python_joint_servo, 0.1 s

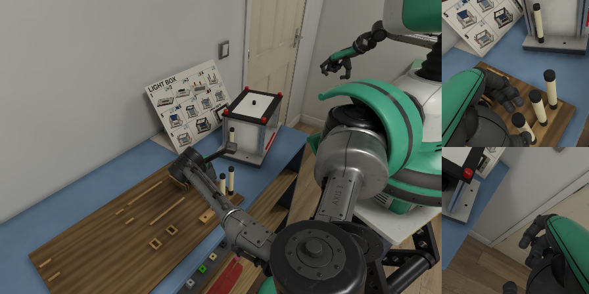R joints 94 84 -82 122 83 -63 20, 443 -277 1141, 0 0 -100, 94 35 0, 30, tips 16 16 107, 16 78 108, 7 43 74, -10 40 66, -21 39 60. L joints 93 128 -106 128 113 -49 -22, 267 388 1022, -8 -33 -94, -97 25 -1, 33, tips 15 -23 125, 23 -71 125, 6 -70 126, -10 -41 66, -21 -39 59. Torso joints 356. Base. Camera -204 629 1554, 69 -39 -60, -50 -87 -1
right.servo_j([1.644, 1.466, -1.439, 2.137, 1.455, -1.101, 0.357])
right.gripper.move(0.030)
right.move_thumb(0.016, 0.016, 0.107)
right.move_index(0.016, 0.078, 0.108)
right.move_middle(0.007, 0.043, 0.074)
right.move_ring(-0.010, 0.040, 0.066)
right.move_little(-0.021, 0.039, 0.060)
left.servo_j([1.627, 2.227, -1.847, 2.230, 1.967, -0.849, -0.379])
left.gripper.move(0.033)
left.move_thumb(0.015, -0.023, 0.125)
left.move_index(0.023, -0.071, 0.125)
left.move_middle(0.006, -0.070, 0.126)
left.move_ring(-0.010, -0.041, 0.066)
left.move_little(-0.021, -0.039, 0.059)
torso.move(0.356)
base.move(0.000, 0.000, 0.000)

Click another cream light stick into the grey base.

right.move_index(0.016, 0.078, 0.107)
right.move_middle(0.007, 0.043, 0.075)
right.move_ring(-0.010, 0.040, 0.065)
right.move_little(-0.021, 0.040, 0.059)
left.servo_j([1.625, 2.224, -1.856, 2.227, 1.964, -0.839, -0.384])
left.move_thumb(0.014, -0.022, 0.125)
left.move_ring(-0.010, -0.041, 0.065)
base.move(0.000, 0.000, -0.001)
